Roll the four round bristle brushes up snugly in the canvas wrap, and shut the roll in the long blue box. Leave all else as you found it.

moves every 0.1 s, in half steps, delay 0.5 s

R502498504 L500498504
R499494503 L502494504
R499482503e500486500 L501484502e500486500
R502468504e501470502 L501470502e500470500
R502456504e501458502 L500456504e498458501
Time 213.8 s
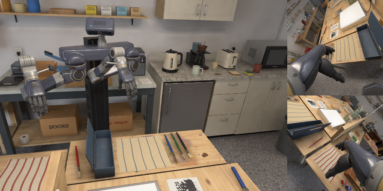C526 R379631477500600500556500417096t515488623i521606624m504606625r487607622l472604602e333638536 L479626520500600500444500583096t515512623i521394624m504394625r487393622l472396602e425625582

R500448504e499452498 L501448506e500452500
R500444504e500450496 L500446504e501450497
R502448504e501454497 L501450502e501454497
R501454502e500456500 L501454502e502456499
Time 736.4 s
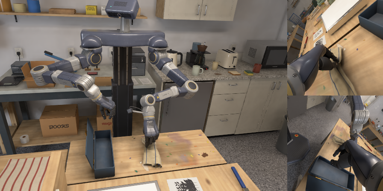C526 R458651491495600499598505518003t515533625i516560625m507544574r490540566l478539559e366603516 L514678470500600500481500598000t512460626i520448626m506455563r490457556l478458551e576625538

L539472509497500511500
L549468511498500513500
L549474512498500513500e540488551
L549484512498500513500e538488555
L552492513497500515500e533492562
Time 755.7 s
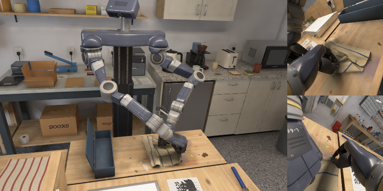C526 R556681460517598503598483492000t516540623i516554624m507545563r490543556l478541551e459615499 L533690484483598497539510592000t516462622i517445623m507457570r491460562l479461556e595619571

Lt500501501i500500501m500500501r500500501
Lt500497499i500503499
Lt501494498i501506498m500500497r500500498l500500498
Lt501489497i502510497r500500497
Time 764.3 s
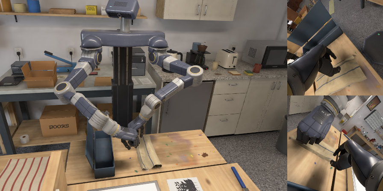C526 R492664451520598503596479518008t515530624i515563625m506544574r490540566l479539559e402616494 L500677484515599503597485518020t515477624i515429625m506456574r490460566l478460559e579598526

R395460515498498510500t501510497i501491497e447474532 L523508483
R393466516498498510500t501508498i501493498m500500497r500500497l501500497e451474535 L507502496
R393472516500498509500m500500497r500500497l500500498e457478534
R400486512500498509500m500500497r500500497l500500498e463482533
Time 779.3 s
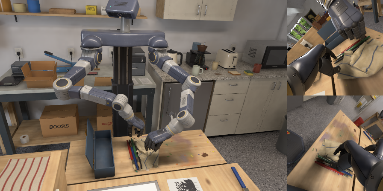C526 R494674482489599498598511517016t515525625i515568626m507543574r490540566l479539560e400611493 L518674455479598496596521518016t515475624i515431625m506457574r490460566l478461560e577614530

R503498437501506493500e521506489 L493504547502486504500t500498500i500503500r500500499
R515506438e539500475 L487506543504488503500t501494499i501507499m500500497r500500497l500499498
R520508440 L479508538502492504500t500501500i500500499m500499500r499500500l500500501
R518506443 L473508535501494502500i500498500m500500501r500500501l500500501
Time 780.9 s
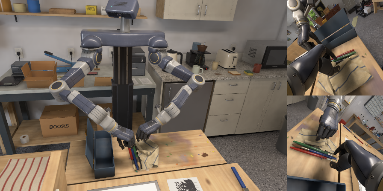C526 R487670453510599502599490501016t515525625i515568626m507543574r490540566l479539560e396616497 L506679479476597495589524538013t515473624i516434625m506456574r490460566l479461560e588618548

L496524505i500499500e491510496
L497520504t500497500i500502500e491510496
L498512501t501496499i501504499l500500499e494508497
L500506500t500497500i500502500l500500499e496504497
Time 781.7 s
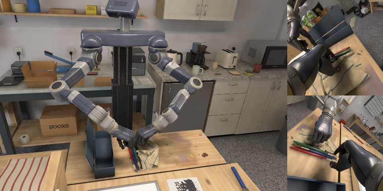C526 R487670453510599502599490501016t515525625i515568626m507543574r490540566l479539560e396616497 L504688481476597495591524535012t515473624i515434625m506456574r490460566l479461560e585624549

L499502503t500497501i500503501m500500501r500500501l500500501
L499502503i500504500
Lt500497500i501505500
L499500503t500495500i501506500
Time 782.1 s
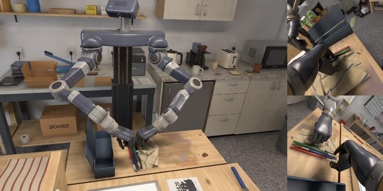C526 R487670453510599502599490501016t515525625i515568626m507543574r490540566l479539560e396616497 L504688481476597495591524535008t515469624i516437625m506457574r490460566l479461559e585624549

L499500503t500494500
Li500505500
Lt500495500i501506500
Lt500494500i501506499
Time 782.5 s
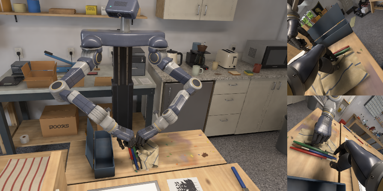C526 R487670453510599502599490501016t515525625i515568626m507543574r490540566l479539560e396616497 L504689481477597495591524535003t515467625i516440626m506457575r490460567l478461560e585624549

Lt500493499i501506498
Lt500492499i501506498
Lt500493497i500507498m500500499r500500499
L501496502t501487495i502511496m500500497r500500497l501500498
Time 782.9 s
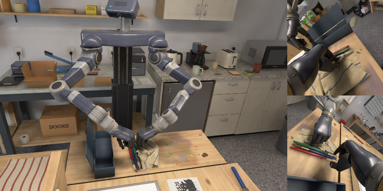C526 R487670453510599502599490501016t515525625i515568626m507543574r490540566l479539560e396616497 L504689481476597495591524535000t515461625i516446626m506457575r490460567l478461560e585624549

L505486504t501483494i502515495
L508472507m500500497r500500497l501499497
L511466508m500500497r500500497l501500497
L509468509m500500497r500500497e514480501
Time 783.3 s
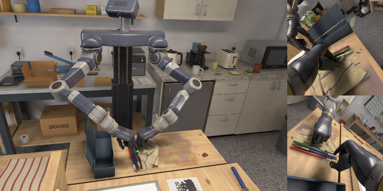C526 R487670453510599502599490501016t515525625i515568626m507543574r490540566l479539560e396616497 L504689481476597495591524535000t515462626i517448626m506457575r490460567l478461560e585624549

L505482506m500500497r500500497l500500498e509486500
L502494504m500500497r500500497l500500498
L499498503m500500497l500500498
Lm500500497r500499497l500499498
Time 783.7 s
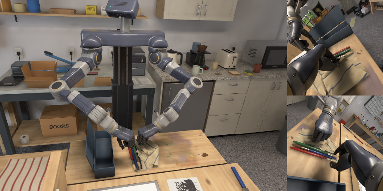C526 R487670453510599502599490501016t515525625i515568626m507543574r490540566l479539560e396616497 L505685481476597495591524535000t515461626i516448626m506456571r490460563l479461557e586623550

Lm500500497l500499498
hold
Lm500499498r499499498l500499498
hold
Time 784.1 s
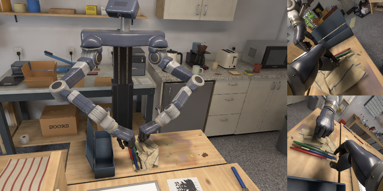C526 R487670453510599502599490501016t515525625i515568626m507543574r490540566l479539560e396616497 L506682482476597495591524535000t515461626i516448626m506456567r490460559l479461554e588620551

Ll500499499
Lm500499499r500498499
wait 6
L515482515501498502500
L532466526502494504500
R499498503 L539462531500492504500
L539464531500492504500e525482548
L541470530502494504500
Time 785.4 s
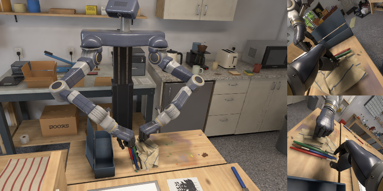C526 R487670453510599502599490501016t515525625i515568626m507543574r490540566l479539560e396616497 L506682482476597495591524535000t515461626i516448626m506455563r490457556l478459551e588620551

R503500501500502500500 L545476530504496503500
R521502505502514499500 L551486528501496502500
R541504510505528497500 L552496527e508496545
R551504511505534497500 L552504527
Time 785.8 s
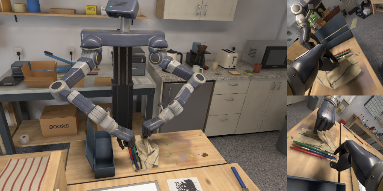C526 R487670453510599502599490501016t515525625i515568626m507543574r490540566l479539560e396616497 L513676487474596494588526539000t515461626i516448626m506455563r490457556l478459551e594617561

R552504513504534495500e515490490 L551510523
R552504513504534495500 L547516520
R549504512504534495500 L542520519
R549506512504534495500 L535522515
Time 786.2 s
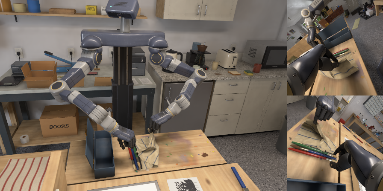C526 R489670453510599502599490497016t515525625i515568626m507543574r490540566l479539560e397617497 L522671492473596494586527543000t515461626i516448626m506455563r490457556l478459551e596616570

R547504512505532497500 L533526512
R530502509504520498500 L531528511
R509498504501508497500e509496495 L526526511502500499500e498504505
L514514509
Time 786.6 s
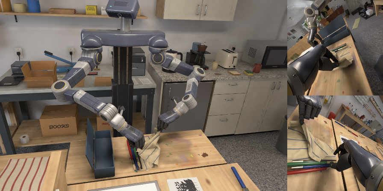C526 R502671456514599503594488468016t515525625i515568626m507543574r490540566l479539560e401615494 L534674498472596494586527543000t515461626i516448626m506455563r490457556l478459551e596617581

R496498502
L498500501
hold
R498500505500502500500
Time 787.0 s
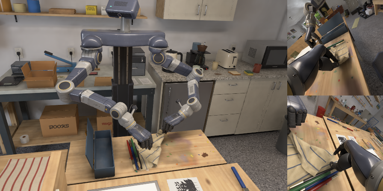C526 R511672457516599504587487452016t515525625i515568626m507543574r490540566l479539560e406614492 L541679500472596494586527543000t515461626i516448626m506455563r490457556l478459551e595619584

R497510524500512504500
R495518546500520509500t500499500i499501500
R493520556501526511500
R493522556501528511500i500502500
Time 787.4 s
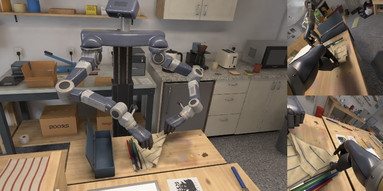C526 R511672458517598503586487451016t515525625i515568626m507543574r490540566l479539560e405614492 L543681501473596495586527543000t515461626i516448626m506455563r490457556l478459551e595619584

R495522555500526509500i500501500
R495522550500524509500
R495526541501520506500
R496530531500514504500t500499500e515522510
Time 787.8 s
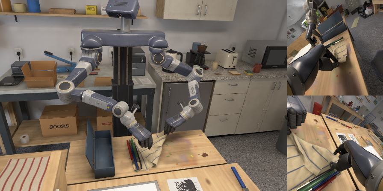C526 R510675464513599502581491442016t515525625i515569626m507543574r490540566l479539560e405617494 L543682500473596495586527543000t515461626i516448626m506455563r490457556l478459551e595619584

R497530520500508504500
R497530508
R497528504
R497526504
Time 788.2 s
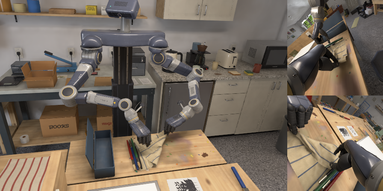C526 R509680475507600501569496428017t515524625i515570626m507543574r490540566l479539560e408626498 L543681500473596495586527543000t515461626i516448626m506455563r490457556l478459551e595619584

R497516504
hold
hold
Rt500501500i500499500
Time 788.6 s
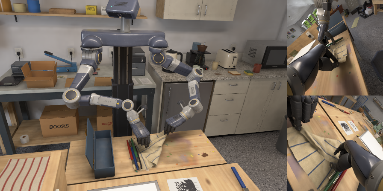C526 R509687478505600501565498424018t515523625i515570626m507543574r490540566l479539560e410629500 L543681500473596495586527543000t515461626i516448626m506455563r490457556l478459551e595619584

Rt501506499i501495499r500500499l500500499
Rt501510498i501490498m500500497r500500497l500500497
Rt501512497i501488497l501500497
Rt501509498i501491498m500500497r500500497
Rt499496501i499504501m500500503r500500502l500500502
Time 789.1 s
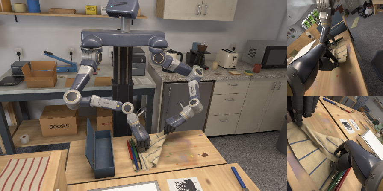C526 R509690478505600501565498424018t515523625i515570626m507543574r490540566l479539560e410630501 L543681500473596495586527543000t515461626i516448626m506455563r490457556l478459551e595619584

Rt500498501i500502501m500500502r500501502l500500502
Rt500502500i500497500m500501499r500501499l500500499
Rt501508498i501492498m500500497r500500497
Rt499499501i499502501m499500502r500500502l500500501
